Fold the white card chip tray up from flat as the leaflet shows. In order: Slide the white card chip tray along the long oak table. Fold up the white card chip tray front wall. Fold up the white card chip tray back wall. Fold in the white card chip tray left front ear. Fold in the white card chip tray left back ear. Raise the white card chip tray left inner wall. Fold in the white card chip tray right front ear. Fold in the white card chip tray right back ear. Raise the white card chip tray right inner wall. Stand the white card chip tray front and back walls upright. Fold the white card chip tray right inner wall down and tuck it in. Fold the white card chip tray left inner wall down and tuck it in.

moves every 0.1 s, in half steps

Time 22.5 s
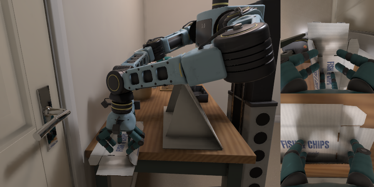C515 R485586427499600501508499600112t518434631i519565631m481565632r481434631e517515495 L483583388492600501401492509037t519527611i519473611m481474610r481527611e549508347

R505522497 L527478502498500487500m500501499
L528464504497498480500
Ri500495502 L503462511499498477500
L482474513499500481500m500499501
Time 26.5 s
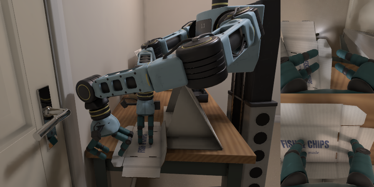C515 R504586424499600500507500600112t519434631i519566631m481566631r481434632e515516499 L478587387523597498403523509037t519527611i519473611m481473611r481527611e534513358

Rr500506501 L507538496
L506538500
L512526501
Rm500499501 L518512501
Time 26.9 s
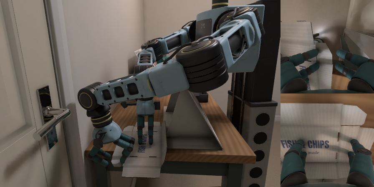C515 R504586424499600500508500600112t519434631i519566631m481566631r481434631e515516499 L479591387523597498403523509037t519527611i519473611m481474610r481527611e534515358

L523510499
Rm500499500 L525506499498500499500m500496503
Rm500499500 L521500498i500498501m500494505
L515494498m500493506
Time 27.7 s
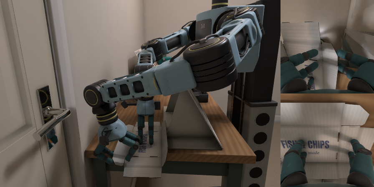C515 R504586424499600500507500600112t518434631i519567631m481566631r481434631e515516499 L484589386522597498403523510038t519527611i519473611m481470614r481528612e537513355

L523458499501500504500t500498499i500503499m500503499r500497499
L528462498501500511500t500496498i500507497m500508497r500493497
L534468497502500515500t500494497i500510495m500510496r500489495
L537474496501500517500i500507497m500508497r500490496
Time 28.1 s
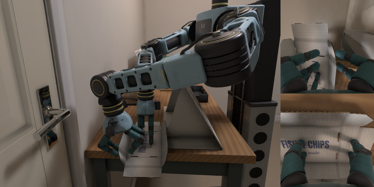C515 R504586424499600500507500600112t518434631i519567631m481566631r481434631e515516499 L487583386519598498402519510032t519524610i519477610m481475612r481527612e543510350

Rr500504502 L543482496502500515500t500496497i500504497m500504496r500492494
Rm500498501 L547490497502500513500t500497499i500502499r500495496
Ri500498501 L549502498t500506503i500492504m500493502r500505501
Ri500498502r500504502 L551514498i500491504r500507503
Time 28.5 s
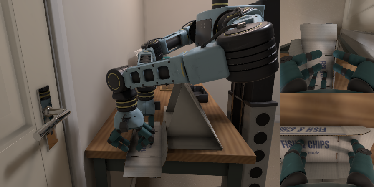C515 R504586424499600500507500600112t518434631i519566631m481566631r481434631e515516499 L493581385510600498401510510021t519520608i519482607m481480608r481521608e551507345

L540522499r500508504
L523520500500500500500m500497501r500506503
Ri500497501m500498501 L487496500502500509500r500505502
L464468502501500517500
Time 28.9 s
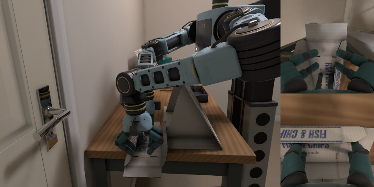C515 R504586424499600500507500600112t518434631i519566632m481566631r481434631e515516499 L499583385508600499401508510037t519527611i519474611m481473611r481527612e555507344

L485442514502500515500
L524432524r500503500
L539446524501500504500r500502500
Lr500499499
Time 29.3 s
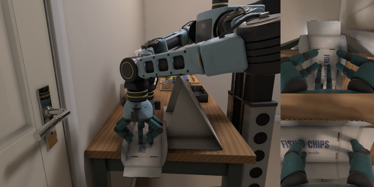C515 R504586424499600500507500600112t518434631i519566631m481566631r481434631e515516499 L499574387500600500400500510037t519527611i519473611m481473611r481528612e558504342

L512488508
Lr500499499
hold
Ri500497501
Lt500502503i500498503m500498502r500501502
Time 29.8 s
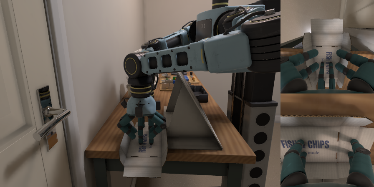C515 R504586424499600500507500600112t518434631i519566631m481566631r481434631e515516499 L500572388500600500400500510037t519527611i519473611m481473611r481527611e559503342

Lt500510511i500489511m500490511r500510511
Lt500523518i500475518m500476518r500524518
Ri500497501 Lt500531516i500467517m500467517r500533517
Rt501502502 Lt500525509i500472510m500472510r500528510
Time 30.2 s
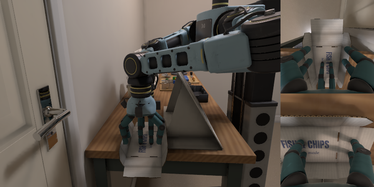C515 R504586424499600500507500600112t518434631i519566631m481566631r481434631e515516499 L500572388501600500400501510092t519555630i519446630m481446630r481554630e559503342

Li500482503m500482503r500518503
Rt501502501 Lt500508500
Li500497500
Rt500503500m500498501
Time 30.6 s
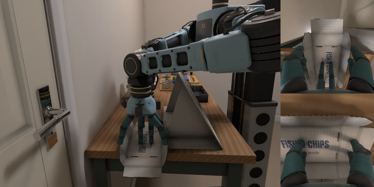C515 R504586424499600500507500600112t519434631i519566631m481566631r481434631e515516499 L500572388501600500400501510112t519566631i519434631m481434631r481566631e559503342

R502520513 L504500499499500498500t500488500i500512500m500512500r500488500
R501520532501506498500 L512498495498500493500m500512500
R499520552500508500500 L523496492499502489500t500489500i500511500m500511500
R498522572500510500500m500500501r500506502 L532496491500502487500t500490499i500510499m500510499r500490499
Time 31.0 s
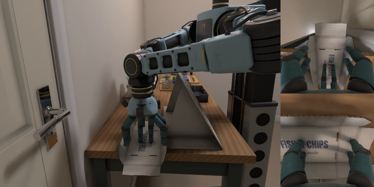C515 R504586427500600501508499600112t519433630i519564632m481564632r481432631e514516502 L502572387503600500401503510093t519554631i519445631m481445632r481555632e560503342

R495522580500512500500 L538498492498502487500t500489500i500511500m500511500r500490500
R494524577498510499500t500504502r500507502 L540502491498500487500t500489500i500511500m500511500r500489500
R495524559t500504502i500499500m500501500r500507502 L539508488498500487500t500488500i500512500m500511500r500489500
R497524530498498499500i500501500 L540514485498500485500t500489500i500511500m500511500r500489500
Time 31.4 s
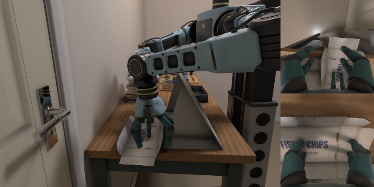C515 R504586437500600501514499599112t519433631i519564632m481564632r481433631e511516512 L509573385511599499401511510063t519539631i519459631m481459631r481542631e562502341

R498524514i500501500m500502499r500507502 L536518483498502485500t500488500i500511500m500511500r500489500
R500522508498494501500 L528518489498502485500t500488500i500512500m500512500r500489500
L516514496t500490500i500512500m500512500r500488500
Ri500501499 L508508500i500507500m500505500r500489500
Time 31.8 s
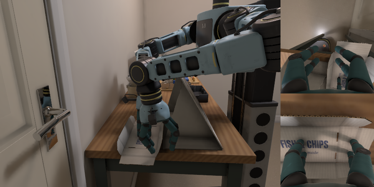C515 R504586437500600500512500599112t519434631i519565631m481565632r481434631e511516513 L514575383518598498402518511037t519525631i519472631m481472632r481529632e563502341

Rt499504501m500503498 L504502501499500496500i500506500m500506500r500494500
L501500502t500497499i500504499m500505499r500496499
Ri500501500 Lt500492498i500512497m500513497r500490497
Ri500501500m500503499 Lt500499500i500502500m500502500r500499500
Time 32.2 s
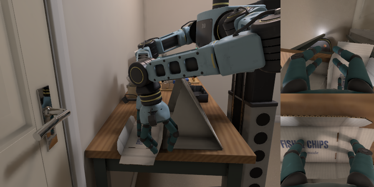C515 R504586437500600500512500599112t519434631i519566631m481565631r481435631e511516513 L514575383520598498403520511023t519519630i519480630m481480630r481520630e563503341

Lt500502500
R499522510i500501500 Lt500504501i500496501m500496501r500503501
Rm500503499r500505502 L494496500500502500500
Rr500505503 L483492495500506500500
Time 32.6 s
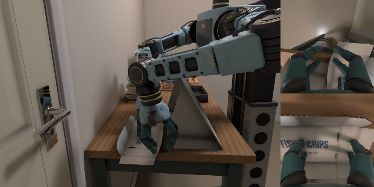C515 R504586437500600500512500599112t519434631i519566631m481565631r481435631e510516513 L514575383520598498403520512029t519523631i519477631m481477631r481523631e563503341

Rt499503502 L485510495500506500500
Rm500504499 L498546501499504498500
Rr500505502 L497560512499502502500
Rt499503501i500502500 L473542521500502513500e479510506
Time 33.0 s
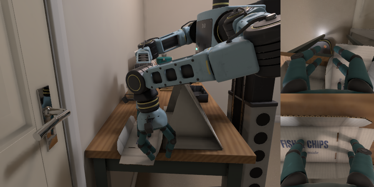C515 R504586437500600500512500599112t519434632i519566631m481565631r481434632e510516513 L512581383520598497403520514030t519523631i519477631m481477631r481523631e561505342

L447512526504500522500
L428488525504500528500
Rm500504499 L428482527504500528500
Rr500504501 L437484536503500524500
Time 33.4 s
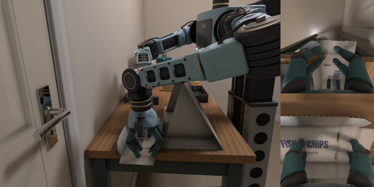C515 R504586437500600500512500599112t519435631i519566631m481566631r481435632e510516513 L501581387506600499401506514030t519523631i519477631m481476631r481523631e557505343

Rt499502500 L454488549502500515500
L472492561
R499522510500498500500 L495498574
L522502588m500501500
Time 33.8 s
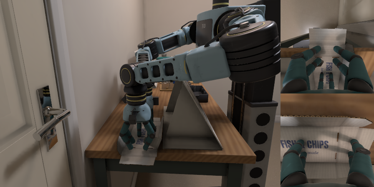C515 R503586437500600500512500599112t519434631i519566631m481566631r481434631e510516513 L497580396501600500401501514030t519523631i519477631m481476631r481523631e551507345

Rr500503502 L522500544499500502500
Rt499501501 L499490454
L469478393500508506500
Rm500504498r500504501 L453466390502524515500
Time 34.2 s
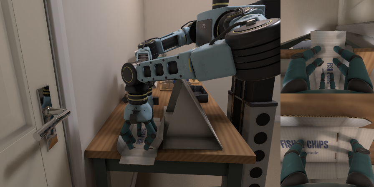C515 R504586437500600500512500599112t518434631i519566632m481566632r481434632e511516513 L497578390499600500401499517030t519523631i519477631m481477631r481523631e554507344

L426466426501540523500
Rt499502501 L383476466499554531500
L373504494495556530500e453512519
Ri500502499 L405544510493550523500e454522522
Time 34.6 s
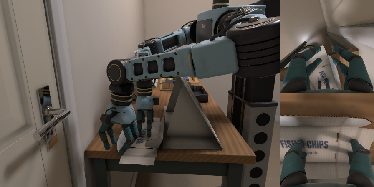C515 R503586437499600500512500599112t518434631i519566631m481566631r481434631e510516513 L479576384485599503411485543030t519523631i519477631m481477631r481523631e553505344

L462556516493538510500e470520516
L517538520495522494500e490506505
L554512516495510482500e505498497
L572492509495504474500
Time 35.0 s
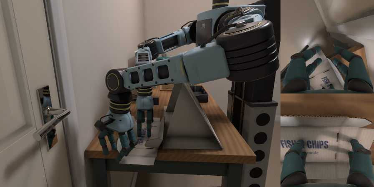C515 R503586437499600500512500599112t518434631i519566631m481567631r481434631e510516513 L480581386486599502417487554030t519523631i519477631m481477631r481523631e550507346

L574486511495500474500
Rm500502499 L565486519496500478500
Rt500502501 L553490539498500485500
L542496556
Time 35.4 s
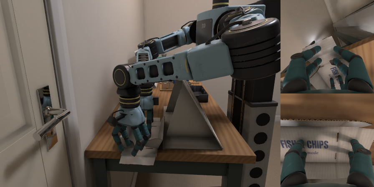C515 R503586437499600500512500599112t518434631i519566631m481567631r481434631e510516513 L492579389498600500416499555030t519523631i519477631m481477631r481523631e552506345

L525500578
L505502595
L491500552501506498500
L488492457501520498500
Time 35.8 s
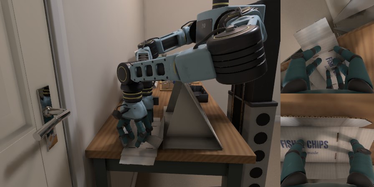C515 R503586438499600500512500599112t518434631i519566631m481567631r481434631e510516513 L493579400500600500418500557030t519523631i519477631m481477631r481523631e546509348

R500522508m500502499 L492486398509540498500
L500486400525560499500
L506488431541576502500
Rm500501500 L506488450552584507500
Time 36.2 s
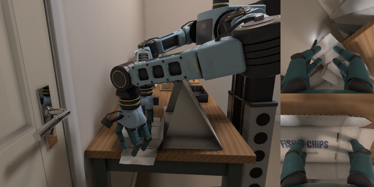C515 R504586437499600500512500599112t519434631i519566631m481567630r481434631e510516513 L493578386502599511436493577030t519523631i519477631m481477631r481523631e556505343

L505496456556586514500
L505506454558584521500
L503516461559582528500
Rt500503500 L502520473559580534500
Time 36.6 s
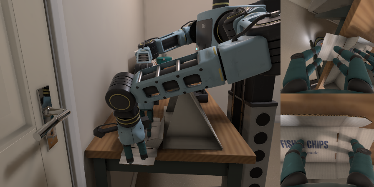C515 R503586437499600500512500599112t519434631i519566631m481567631r481434631e510516513 L494578380506591540479462590030t519523631i519477631m481477631r481523631e561504341

Rr500503502 L500516487549566531500
Rm500500501 L499510496533540522500
hold
hold
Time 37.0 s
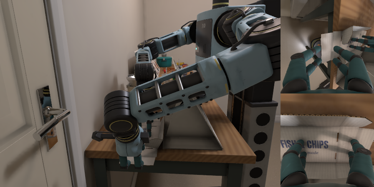C515 R503586437500600500512500599112t519434630i519566631m481567631r481434631e510516513 L494580378508581558510442581030t519523631i519477631m481477631r481523631e560506342

hold
hold
Rt500502502m500499500 L502518507482502503500
Rm500499499r500504501 L503534511470504504500
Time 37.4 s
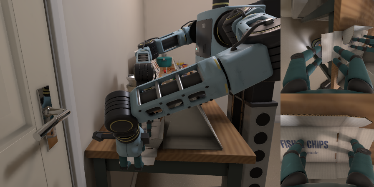C515 R503586438500600500512500599112t519434631i519566631m481567631r481434631e511516513 L495581378508583555512445583030t519523631i519477631m481477631r481523631e560506342

L504544514472502504500
L504542514
L505528520
Rt499503501 L504514530
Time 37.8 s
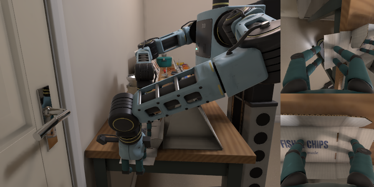C515 R504586438499600500512500599112t519434631i519566631m481567630r481434631e510516513 L495588381507588546513453587030t519523631i519477631m481477631r481523631e560507342

Rm500499501 L504502535
L503492532
L504468522
L502444513
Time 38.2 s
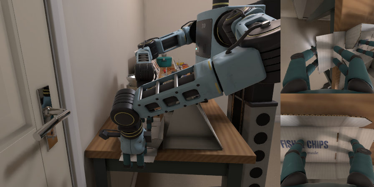C515 R503586438499600500512500599112t518434631i519566631m481567630r481434631e510516513 L496585385507589546513454588030t519523631i519477631m481477631r481523631e560507342

Ri500501500m500498501 L504432516
Rr500504502 L505432526
L506438537
L505446547
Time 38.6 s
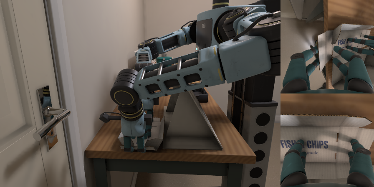C515 R503586438499600500512500599112t518434631i519566631m481567631r481434631e510516513 L497574389506589546513454588030t519523631i519476631m481477631r481523631e562504341

Rt500503501 L507450560
Rm500498502 L508456571e489490501
L512468581507502498500i500501500
Rr500505502 L513486585513502498500
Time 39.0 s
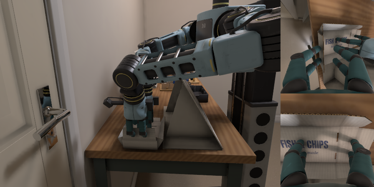C515 R503586438499600500512500599112t519434631i519566631m481567631r481434631e510516513 L498568400507588547514453587030t519523631i519476631m481477631r481523631e561503341

Rm500497501r500505501 L512510581524500497500
L509522567528500496500
L506496537513500498500m500500499
L502460509491500502500
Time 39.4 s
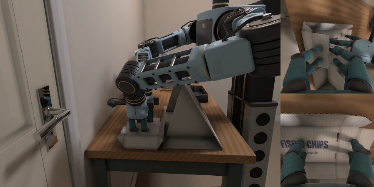C515 R503586437500600500512500599112t519434631i519566631m481567631r481434631e510516513 L500568410509583556513444582030t519523631i519477631m481477631r481523631e559505342

L501452496485500502500
hold
Rm500496501r500505502 Lm500500501
L498496501498500499500
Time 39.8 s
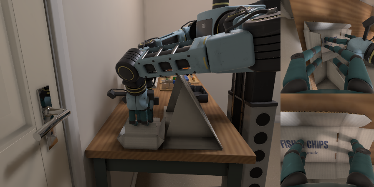C515 R503586438499600500512500599112t519434631i519566631m481567631r481434631e511516513 L500563409508586551513449585030t519523631i519477631m481477631r481523631e559503342

hold
hold
L499500502
Rr500505503 L497494495489488495500t500512500i500489500m500489500r500512500
Rm500496502 L494482484470464487500t500523500i500478500m500478500r500523500
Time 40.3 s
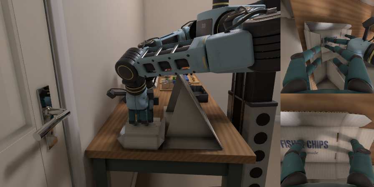C515 R503586438499600500512500599112t519434631i519566631m481566631r481434631e511516513 L499563408508587549512450586034t519525631i519475631m481475631r481525631e559503342

L491476474457434477500i500479500m500477499
Ri500500499r500506502 L492480471448408470500m500481499
Rt500503501 L494490477448388470500m500491499
L495500488449376475500m500499500
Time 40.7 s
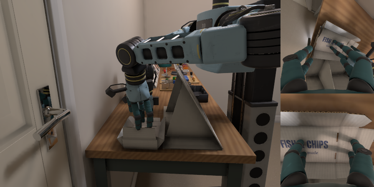C515 R503586438499600500512500599112t519434631i519566631m481566631r481433631e510516513 L498560403504596528466475591074t519545631i519455631m481452631r481545631e557502343

L498510506451370482500m500502500
Ri500500501 L500520521455368489500e443510525
L503536534462378495500m500502500e440514528
Rm500495502 L505556541475396499500
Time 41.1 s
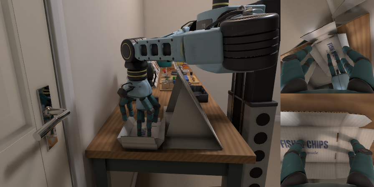C515 R503586438500600500512500599112t519434631i519566631m481566631r481434631e510516513 L498563405501600505412499548075t519546631i519454631m481453631r481546631e549503346

L505572539487424500500
L503584532496454501500
L502586521
Rr500507502 L501580511
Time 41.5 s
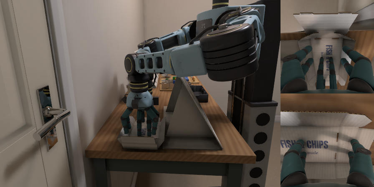C515 R503586438500600500512500599112t519434631i519566631m481566631r481434631e510516513 L499576410501600499401501516075t519546631i519454631m481454631r481546631e543509350

L501568504
L501554502
L500540500
L500522500
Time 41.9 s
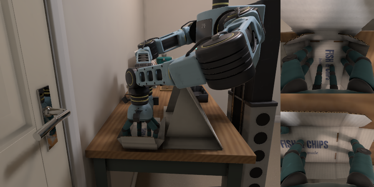C515 R504586438499600500512500599112t519434631i519566631m481566631r481434631e511516513 L499585410500600499401500515075t519546631i519454631m481454631r481545631e542512351

Rt500504502m500495502
Rr500507503
hold
hold
R500480508500502500500t500513500i500488500m500487500r500515501
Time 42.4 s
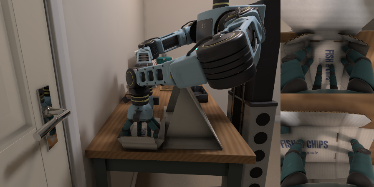C515 R504586438499600500512500599112t519434631i519566631m481566631r481434631e511516513 L499585410500600499401500515075t519546631i519454631m481454631r481545631e542512351

R500440513501508498500r500513500 Lm500500501
R505418524500532500500t500511500i500489500m500489500r500511500
R513416539500558500500t500510499i500490499m500490499r500509499 Lm500501501r500502501
R530438555501584498500t500511500i500489500m500489500r500511500
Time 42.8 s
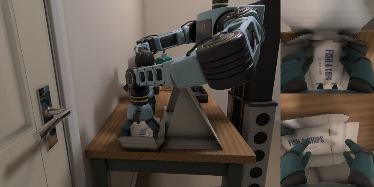C515 R504576441499600500526500597088t519448631i519553631m481552631r481448631e509512517 L499585410500600500401500515075t519545631i519453631m481453631r481545631e543512351

R541462566502602494500t500511500i500489500m500489500r500511500 Lt500502500
R554480570501614488500t500512500i500488500m500488500r500511500e504522572 Lm500502501
R563494569503620484500t500511500i500489500m500489500r500511500 Li500501501
R564500558506622479500t500512500i500489500m500489500r500511500 Lr500503500
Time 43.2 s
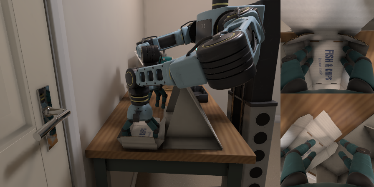C515 R513571453505600499581497558057t519465631i519538631m481537631r481462631e509513529 L499585410500600500401500515076t519546631i519454631m481453631r481545631e543512351

R561508547509622476500t500512500i500488500m500488500r500512500
R555518533512618474500t500507500i500488500m500488500r500512500
R550534521513606477500t500506500i500493500m500495500r500505500 Lm500502501
R538558505512574481500i500494500m500494500r500506500 Li500502501r500503501
